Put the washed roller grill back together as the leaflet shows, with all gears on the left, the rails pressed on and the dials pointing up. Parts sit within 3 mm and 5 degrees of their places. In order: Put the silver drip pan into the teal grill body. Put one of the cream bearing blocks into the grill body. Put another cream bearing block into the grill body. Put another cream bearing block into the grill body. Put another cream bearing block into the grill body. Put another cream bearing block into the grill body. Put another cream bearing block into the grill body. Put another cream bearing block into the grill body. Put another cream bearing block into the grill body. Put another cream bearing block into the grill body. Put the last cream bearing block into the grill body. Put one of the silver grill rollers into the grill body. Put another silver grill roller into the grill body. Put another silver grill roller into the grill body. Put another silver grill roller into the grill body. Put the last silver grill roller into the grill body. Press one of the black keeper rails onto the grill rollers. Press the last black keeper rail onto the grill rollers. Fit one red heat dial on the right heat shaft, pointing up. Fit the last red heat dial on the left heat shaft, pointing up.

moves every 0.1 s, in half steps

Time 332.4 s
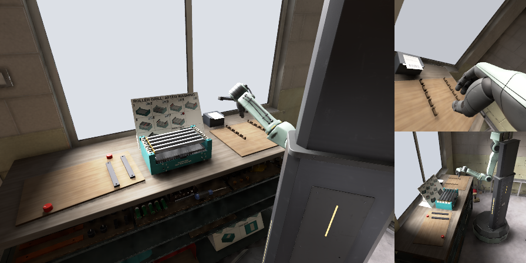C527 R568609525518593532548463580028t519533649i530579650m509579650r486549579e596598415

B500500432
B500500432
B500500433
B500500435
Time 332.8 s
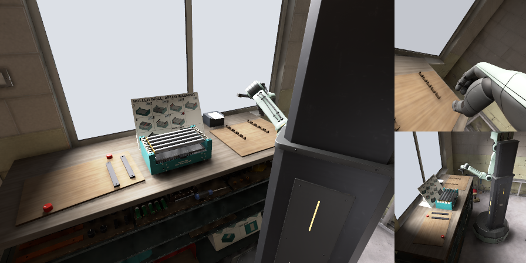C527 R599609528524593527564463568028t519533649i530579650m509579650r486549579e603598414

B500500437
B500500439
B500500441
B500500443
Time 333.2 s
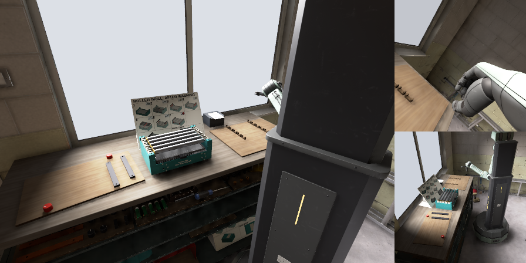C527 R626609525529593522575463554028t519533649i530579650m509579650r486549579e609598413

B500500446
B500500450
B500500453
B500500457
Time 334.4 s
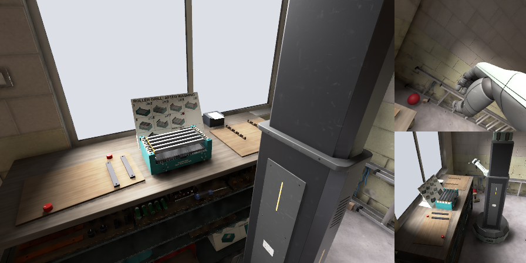C527 R670609509535593512589463528028t519533649i530579650m509579650r486549579e617598408

B499500498
R499500501 B496500500
B490500500
R499498499500498500500 B484500500
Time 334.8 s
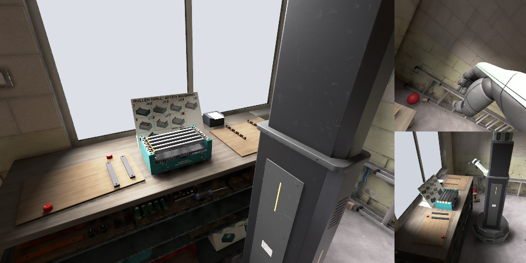C527 R668609508535593512589463527028t519533649i530579650m509579650r486549579e615598407

B479500501
R497498497 B474500501
B469500500
B464500500
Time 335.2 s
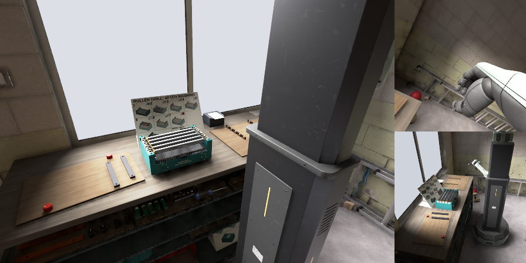C527 R658609503535593512589463528028t519533649i530579650m509579650r486549579e605598402

B459500500
B455500500
B451500500
B447500500
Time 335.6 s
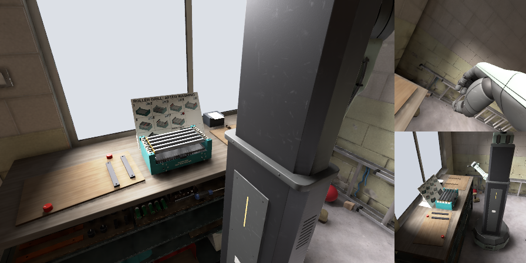C527 R640609494535593512589463528028t519533649i530579650m509579650r486549579e587598393

B444500500
B442500500
B440500500
B438500500
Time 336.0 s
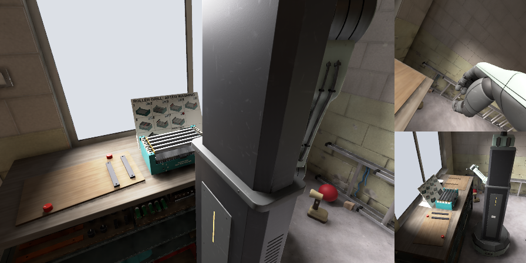C527 R617609482535593512589463528028t519533649i530579650m509579650r486549579e564598381

B437500500
B436500500
B436500500
B436500500
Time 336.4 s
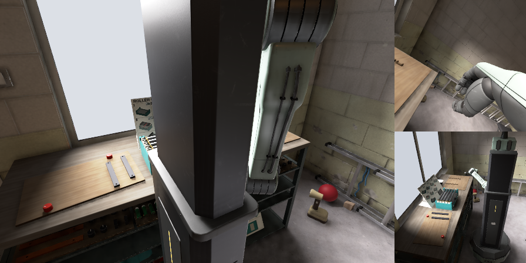C527 R592609469535593512589463528028t519533649i530579650m509579650r486549579e539598368

B437500500
B439500500
B441500500
B443500500
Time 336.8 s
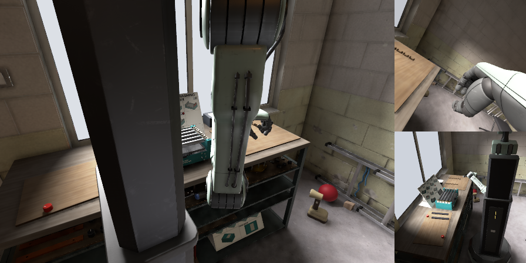C527 R567609456535593512589463528028t519533649i530579650m509579650r486549579e514598355

B445500500
B449500500
B452500500
B457500500
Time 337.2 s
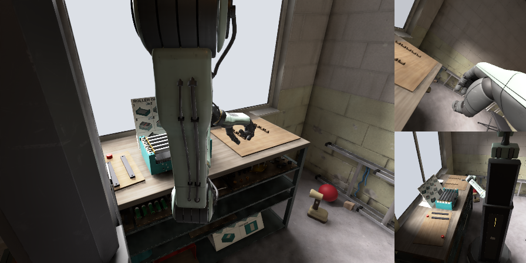C527 R546609445535593512589463528028t519533649i530579650m509579650r486549579e494598344

B461500500
B465500500
B470500500
B476500500
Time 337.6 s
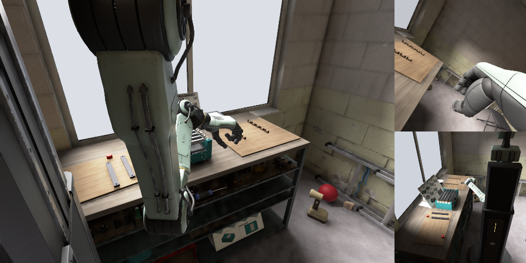C527 R532609438535593512589463528028t519533649i530579650m509579650r486549579e480598337

B481500500
B487500500
B493500500
B497500501
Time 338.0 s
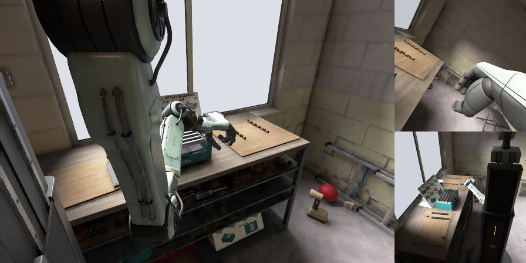C527 R527609435535593512589463528028t519533649i530579650m509579650r486549579e474598334

B499500504
B500500509
B501500515
B501500521
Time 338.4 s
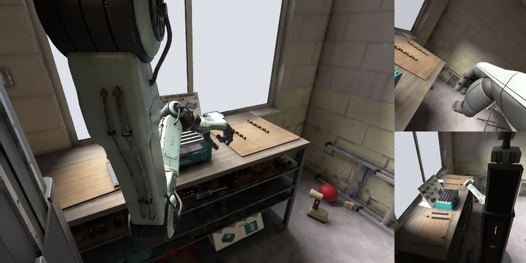C527 R523609437534593513588463530028t519533649i530579650m509579650r486549579e473598334

R499500501 B500500527
B500500532
B500500536
B500500540
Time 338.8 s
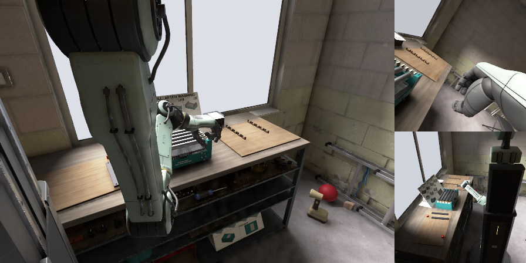C527 R511609443533593516585463539028t519533649i530579650m509579650r486549579e471598336

B500500545
B500500550
R497500500 B500500553
B500500556
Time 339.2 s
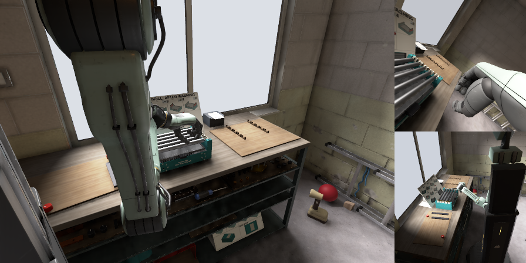C527 R490609450530593521578463551028t519533649i530579650m509579650r486549579e467598338

B500500560
B500500562
B500500564
B500500566
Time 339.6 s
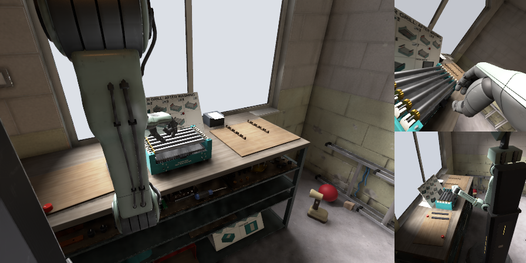C527 R462609454526593526566463565028t519533649i530579650m509579650r486549579e461598340

B500500567
B500500568
B500500568
B500500568
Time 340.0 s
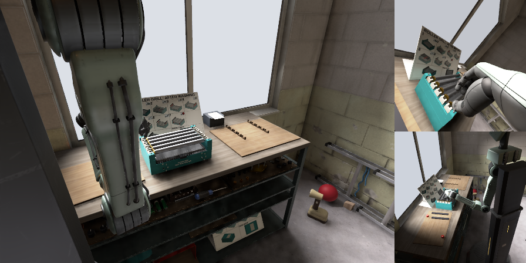C527 R432609452520593531551463578028t519533649i530579650m509579650r486549579e455598341

B500500567
B500500566
B500500564
B500500562
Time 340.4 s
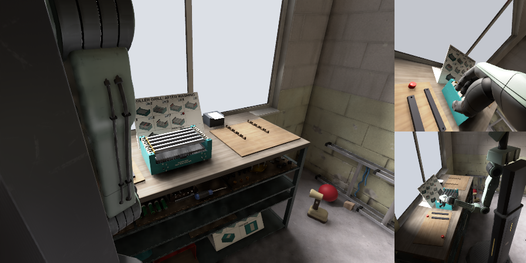C527 R403609444513593534534463587028t519533649i530579650m509579650r486549579e448598340

B500500560
B500500557
B500500553
B500500549
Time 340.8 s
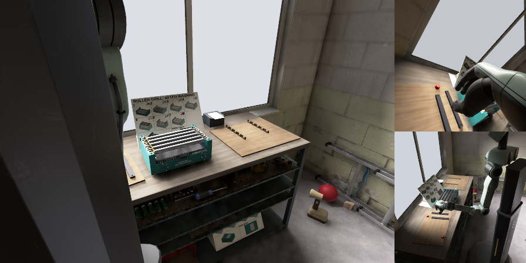C527 R380609432506593536518463591028t519533649i530579650m509579650r486549579e443598338

B500500545
B500500541
B500500536
R502500501 B500500531
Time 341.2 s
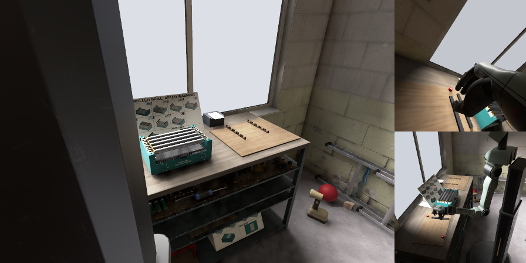C527 R365609422502593537506463593028t519533649i530579650m509579650r486549579e440598336

B500500526
B500500521
B500500515
R501500503 B500500510
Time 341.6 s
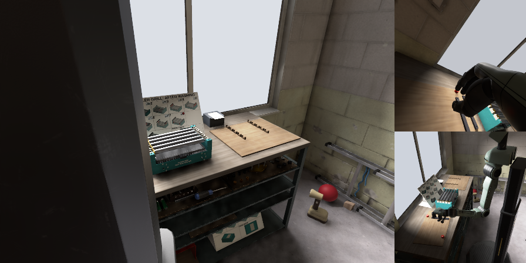C527 R358609415499593537500463593028t519533649i530579650m509579650r486549579e438598335

hold
hold
hold
R512506512497506501500t500497500i500503500m500503500 B500500500
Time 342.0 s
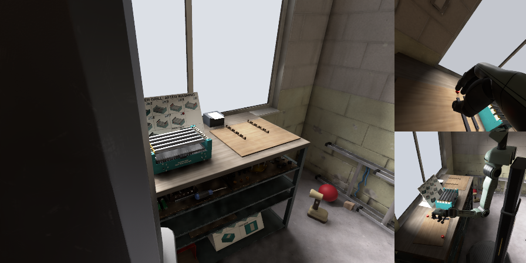C527 R357609415499593537499463593028t519533649i530579650m509579650r486549579e438598335

R524514524495514502500t500495500i500505500m500506500
R538520538494522504500
R546524548491528505500
R549528552490530506500
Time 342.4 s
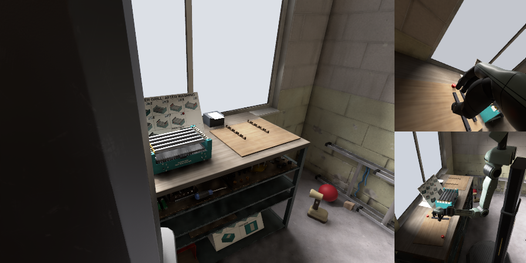C527 R365613423501595531515469594038t519528649i530584650m509585650r486549579e437598337

R550530553491530505500
R550528554491530505500
R550526553491530505500
R549528552491530505500
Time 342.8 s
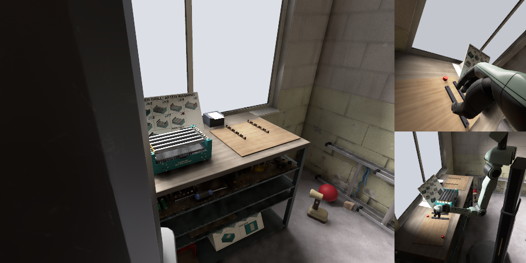C527 R376620434504597523538477590038t519528649i530584650m509585650r486549579e434597342

R548530553491530505500
R549532552491530505500
R550530548491530505500
R550528548489530504500
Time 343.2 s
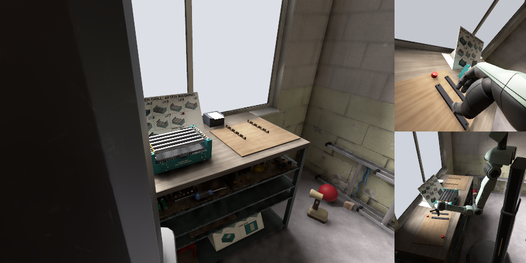C527 R388628446504599515558486580038t519528649i530584650m509585650r486549579e431595350

R549526552491530505500
R546526553491530505500
R548528549491530505500
R546528548491528505500
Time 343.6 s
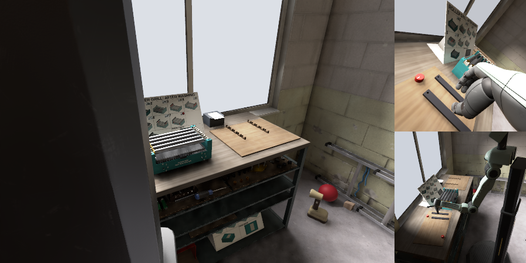C527 R399634456502600506576494565038t519528649i530584650m509585650r486549579e428592361

R543532545491526505500
R534532531495518502500
R526530519497510501500
R521532512499506502500
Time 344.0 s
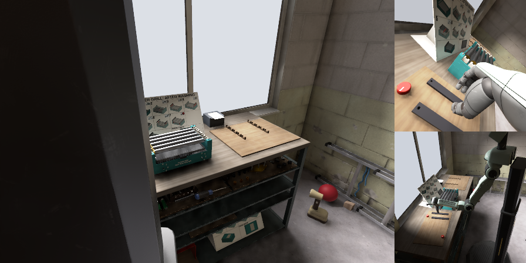C527 R407642464500600500585500553038t519528649i530584650m509585650r486549579e427588369

R519534507499506502500
R515528505500506500500
R510520507500504500500
R505510504
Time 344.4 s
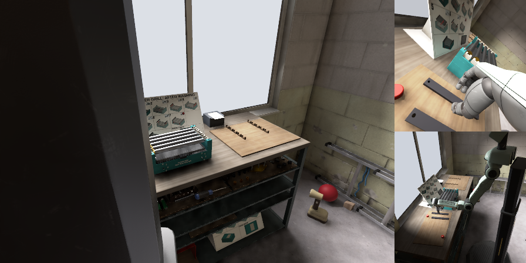C527 R410648465499600500587501549038t519528649i530584650m509585650r486549579e428588370

R502502501
hold
hold
hold
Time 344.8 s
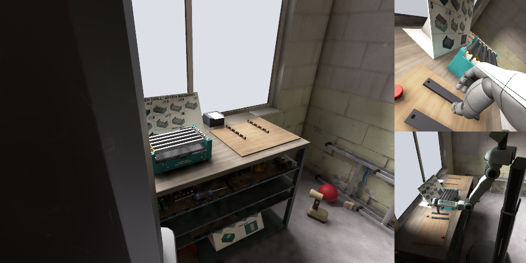C527 R410648465499600500587501549038t519528649i530584650m509585650r486549579e428588370

R500504500
R501510498
R502516496
R502520496
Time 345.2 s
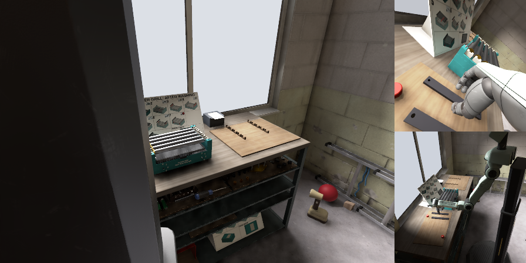C527 R410651465500600500587501549038t519528649i530584650m509585650r486549579e428588370

R501520498
R500518500
R500512500
R500508500
